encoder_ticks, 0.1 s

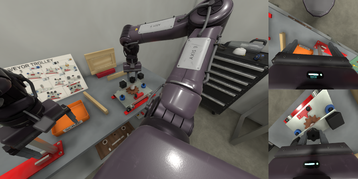R joints 11 129 -22 107 -71 34 156, 340 -522 164, 0 0 -100, 81 58 0, 40. L joints 136 4 -101 100 -73 43 -172, 370 -62 223, 0 0 -100, 0 100 0, 110. Torso joints 670. Camera 92 -77 537, 34 -65 -68, -89 -46 0
2176,3515,1803,3264,1241,2435,3820,40,3592,2097,894,3187,1215,2542,88,110,670

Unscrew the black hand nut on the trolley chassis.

2167,3530,1800,3265,1259,2446,3690,30,3591,2097,894,3187,1215,2541,88,110,670
